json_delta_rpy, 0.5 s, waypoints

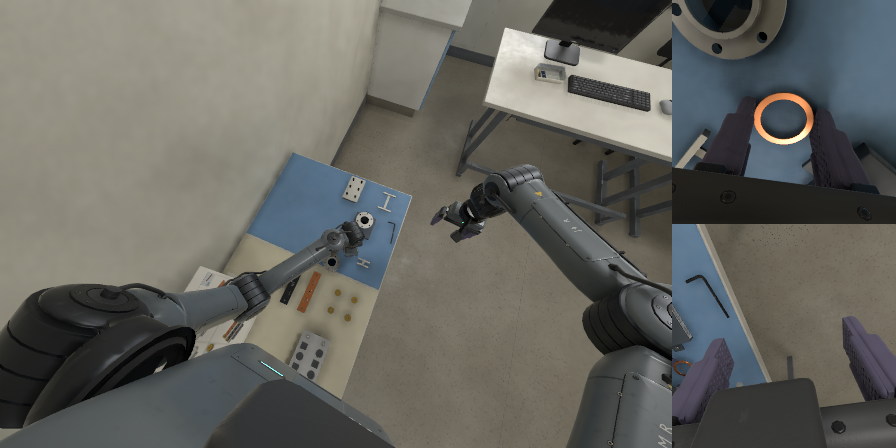R 587 -195 232, 0 0 -100, 0 -100 0, 94. L 418 78 16, 0 0 -100, 82 58 0, 47. Base. Camera 207 25 933, 29 16 -94, 47 -88 0

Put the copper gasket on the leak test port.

{"right": {"position": {"x": 0.0, "y": 0.1, "z": 0.0}}, "left": {"position": {"x": 14.7, "y": -0.7, "z": 72.5}, "rotation": {"roll": 0.4, "pitch": 0.0, "yaw": -22.5}, "grip": 0.45}, "base": {"forward": -0.2, "left": 0.0, "turn_left": 0.0}}
